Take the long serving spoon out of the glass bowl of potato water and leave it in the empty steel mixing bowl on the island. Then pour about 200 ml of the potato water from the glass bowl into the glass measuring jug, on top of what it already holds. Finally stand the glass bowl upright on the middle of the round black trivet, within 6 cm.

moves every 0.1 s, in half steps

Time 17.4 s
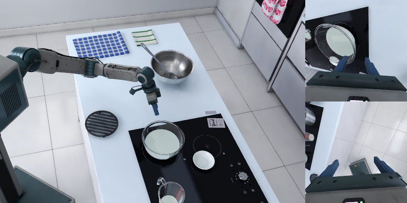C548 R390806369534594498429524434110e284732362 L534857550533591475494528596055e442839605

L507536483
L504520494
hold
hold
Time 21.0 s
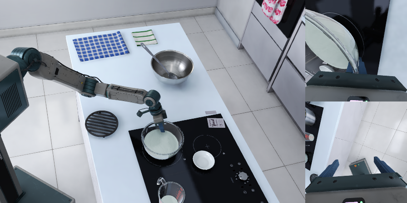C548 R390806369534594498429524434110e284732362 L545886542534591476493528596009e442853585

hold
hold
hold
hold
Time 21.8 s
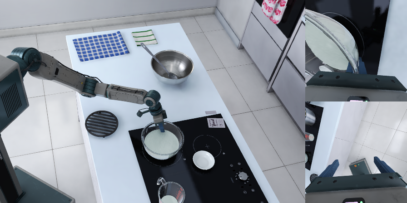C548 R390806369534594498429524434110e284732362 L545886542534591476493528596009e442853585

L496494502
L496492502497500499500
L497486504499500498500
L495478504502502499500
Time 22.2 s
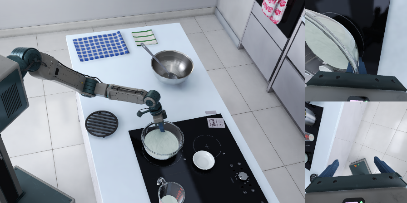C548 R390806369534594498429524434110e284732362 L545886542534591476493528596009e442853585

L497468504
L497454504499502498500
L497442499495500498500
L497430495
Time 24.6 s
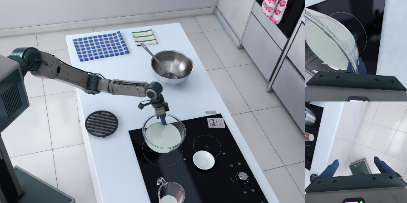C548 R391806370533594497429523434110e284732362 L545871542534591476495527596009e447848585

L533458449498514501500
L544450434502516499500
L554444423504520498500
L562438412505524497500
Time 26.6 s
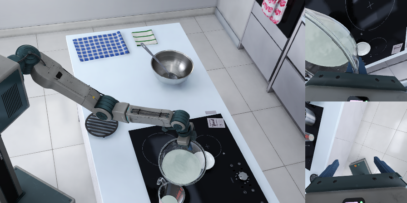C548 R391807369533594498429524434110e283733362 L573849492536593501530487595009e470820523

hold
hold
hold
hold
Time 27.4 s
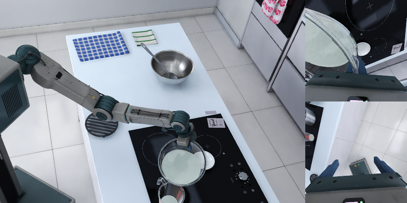C548 R391807369533594498429524434110e283733362 L573849492536593502530486594009e470820523

hold
hold
hold
hold
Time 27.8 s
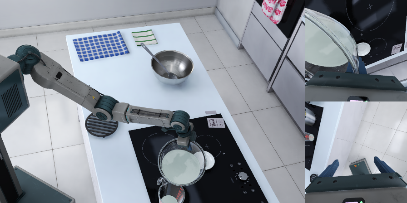C548 R391807369533594498429524434110e283733362 L572849492536593502530487594009e470820523

hold
hold
hold
hold
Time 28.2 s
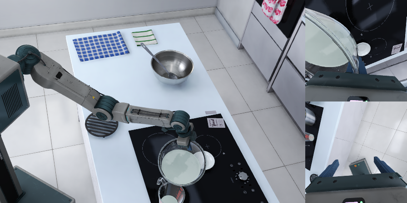C548 R391807369533594498429523434110e283733362 L572849492535593502530487594009e470820523

hold
hold
hold
L491486500
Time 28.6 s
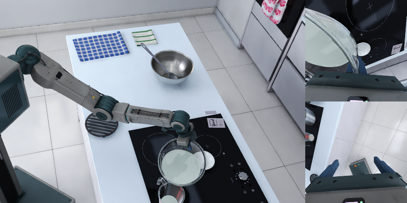C548 R391807369533594498429523434110e283733362 L572849492535593502530487594009e470820523

L491488500
L489492501
L490494503
L490496503
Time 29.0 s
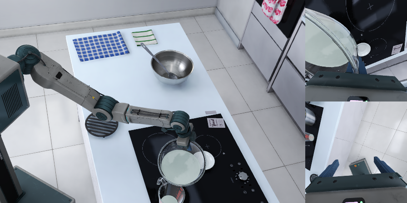C548 R391807369533594498429523434110e283733362 L572849492535593502530487594009e470820523

L492496502
L491496500
L492484502
hold
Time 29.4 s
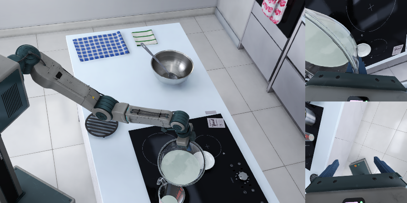C548 R391806370533594498429524434110e283733362 L572850493535594501530488595009e470821523

hold
hold
hold
hold
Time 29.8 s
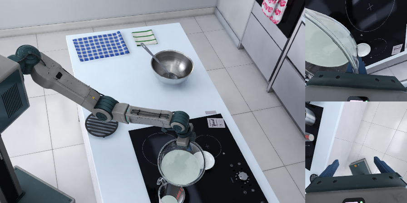C548 R391807369533594498429523434110e283733362 L572850492535594502530487594009e470821523

hold
hold
hold
hold
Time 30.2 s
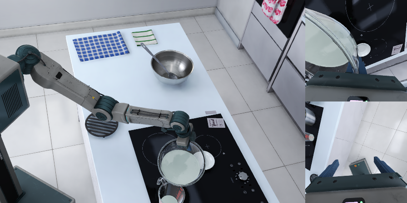C548 R391807369533594498429524434110e283733362 L572850492535593502530487594009e470821523

hold
L491484500
hold
hold
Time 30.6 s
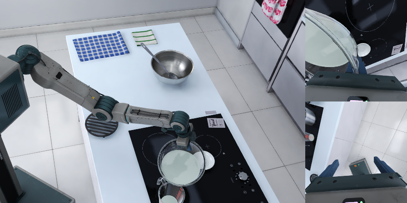C548 R391807369533594498429523434110e283733362 L572850492536593502530487594009e470821523

hold
hold
hold
hold
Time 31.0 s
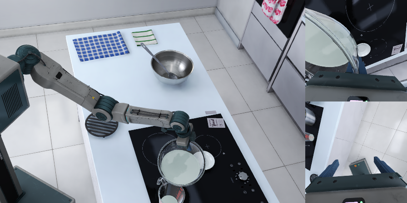C548 R391807369533594498429524434110e283733362 L572850492535593502530487594009e469821523

hold
hold
hold
L490474494500500500500
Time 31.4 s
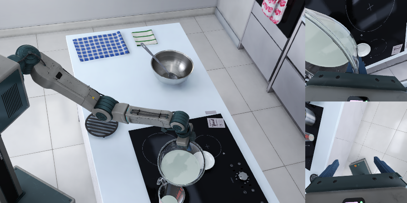C548 R391807369533594498429523434110e283733362 L572850492535593502530487594009e469821523

L488464488507500497500
L486450480517500494500
L481444476522500491500
L482442473524500490500
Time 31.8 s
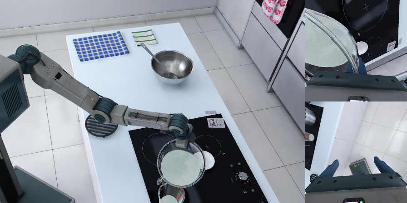C548 R391806370533594498429523434110e283732362 L572845491539591512529475592009e468819518

L482444471522500491500
L484456477515500495500
L486468485507500497500
L489478492
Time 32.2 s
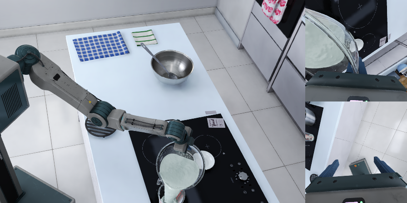C548 R391807369533594498429524434110e283733362 L570840487544586525528460587009e467817511

L491482495497500499500
L492484497
L492484497
L492486497496500502500
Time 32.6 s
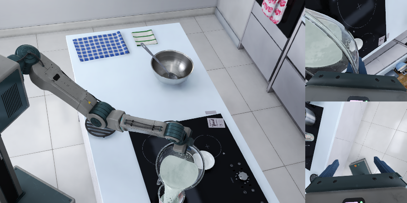C548 R391806369533594498429523434110e283733362 L570839486545585527527459587009e466817510

L493488499495500503500
L493492503490500503500
L495500509483500506500
L497512517475500508500
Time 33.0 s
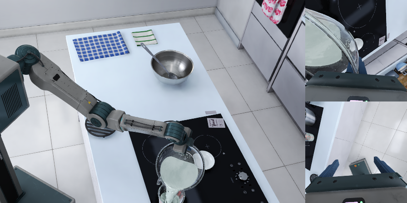C548 R391807369534594498429524434110e283732362 L570839486544586525528460587009e466817511

L501520526469500510500
L503528530464500513500
L503530530462500514500
L503528525464500513500
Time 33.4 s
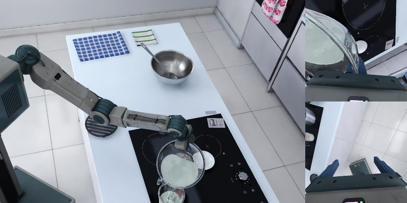C548 R391807369533594498429524434110e283733362 L571845490539591512530475592009e468819518

L501520520469500510500
L497508512
L495498507
L492492502
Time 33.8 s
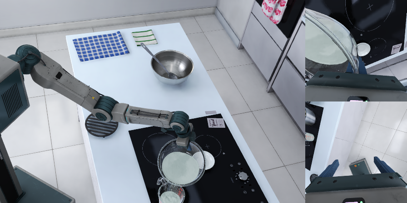C548 R391806369533594498429523434110e283732362 L572849492536593502530486594009e469821522

hold
hold
hold
hold
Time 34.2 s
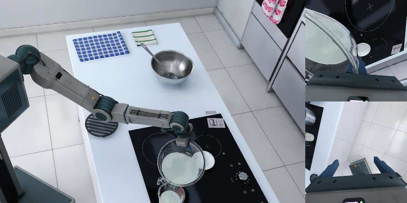C548 R391807369533594498429524434110e283732362 L572849492536593502530486594009e469821523

hold
hold
hold
hold
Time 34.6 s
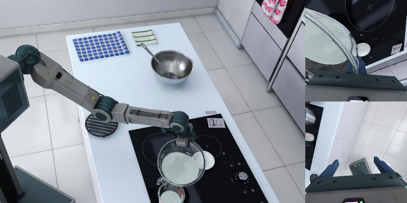C548 R391807369533594498429524434110e283732362 L572850492536593502530486594009e469821523

hold
hold
hold
hold
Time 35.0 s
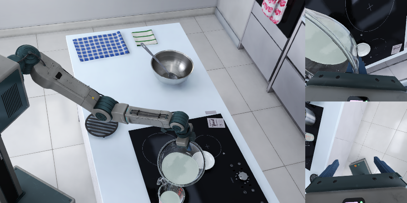C548 R391807369533594498429524434110e283732362 L572850492536593502530486594009e469821523

hold
hold
L495488504
L496488511489500505500
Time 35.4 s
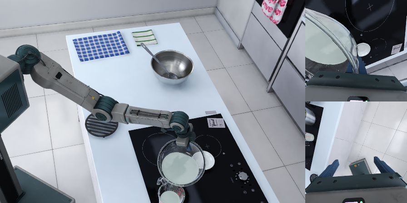C548 R391807369533594498429524434110e283732362 L572850492536593502530486594009e469821523

L501490520483500506500
L502490528479500508500
L501492539475500508500
L495496549471504510500
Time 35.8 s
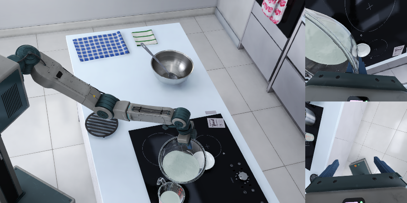C548 R391807369533594498429524434110e283733362 L573850496533594496531493595009e471820527

L484498559471508510500
L472502565472514511500
L455502567476520510500
L439506567480524510500
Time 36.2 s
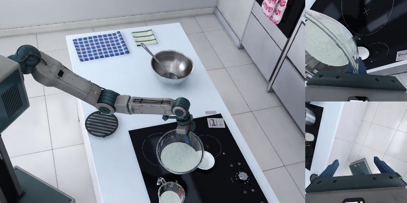C548 R391807369533594498429524434110e283733362 L571852504529594484536505593009e470826538

L422506564484528508500
L413508562486530507500
L403508561487532506500
L400510560487534506500
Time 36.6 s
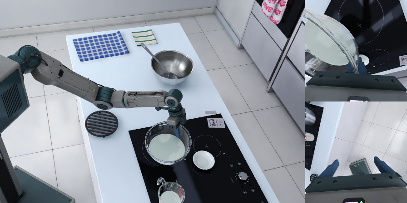C548 R391806369533594498429524434110e283732362 L559855515523594473551512585009e465836553

L396512560490536507500
L394512560490536507500
L393510559491536509500
L392508557491534509500
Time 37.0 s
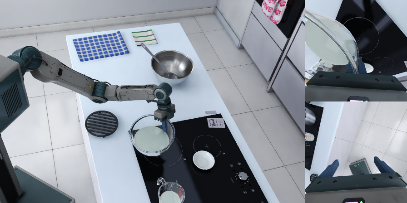C548 R391806370533594498429524434110e284732362 L544858524515593467567515573009e457844570

L394508556492534511500
L392510557492534511500
L390514558492536511500
L388514557492536511500
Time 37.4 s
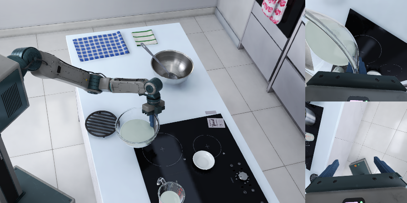C548 R391806370533594498429524434110e284732362 L528861532507592462579518558009e448846587

L385514556493536512500
L385510556493534512500
L381510558494534514500
L381510558495536513500
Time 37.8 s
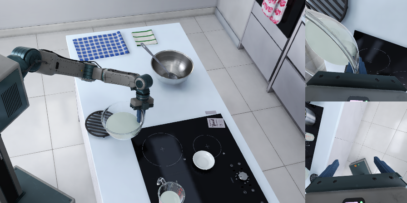C548 R391806370533594498429523434110e284732362 L511865541497591460589521541009e438842606

L381512558496536515500
L385514556498534514500
L394520552498530514500
L406526544497526512500
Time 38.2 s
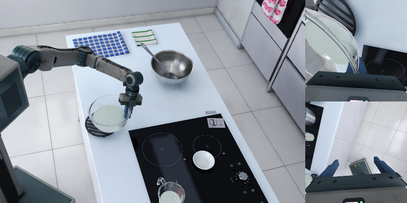C548 R390806370533594498429523434110e284732362 L494868549487591460594524524009e429831624

L423532538499522512500
L441536529499516512500
L459538522
L475538512501504511500
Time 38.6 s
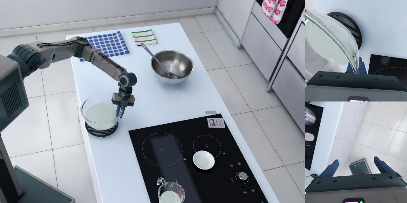C548 R390806370533594497429523434110e284731362 L484875553482590461596525514009e424824631

L486532507
L490522503
L495512503501500506500
L494504501500500504500
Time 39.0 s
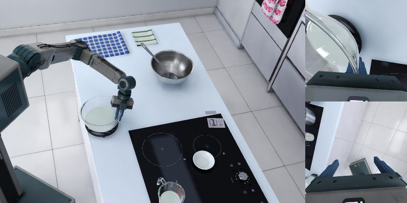C548 R391806370533594497429523434110e284731362 L483881554481590462596526513009e422829630

L496500502502500504500
hold
hold
hold
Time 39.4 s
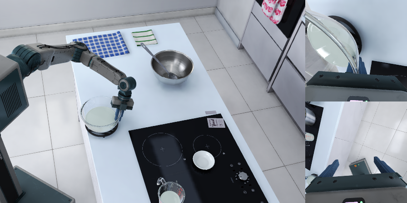C548 R390806369534594498429524434110e284732362 L483882554479591464595527513009e422831628

hold
L498490501495500504500
hold
hold
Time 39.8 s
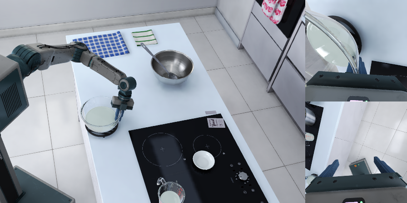C548 R390806370534594498429524434110e284732362 L483882554479590463595527513009e422831628

L496490502
L498490501495500504500
hold
hold
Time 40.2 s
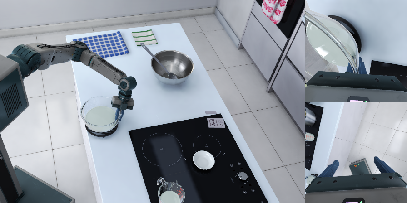C548 R390806370534594498429523434110e284731362 L484882554479590462595527513009e422830629

hold
hold
L496498500503500501540
hold
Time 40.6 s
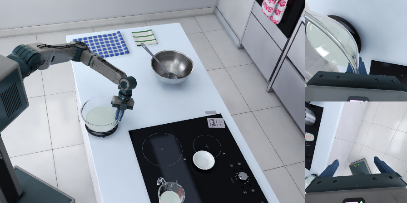C548 R390806370534594498429523434110e284731362 L484882554480590462595527513009e422830629

hold
hold
L496496500
hold
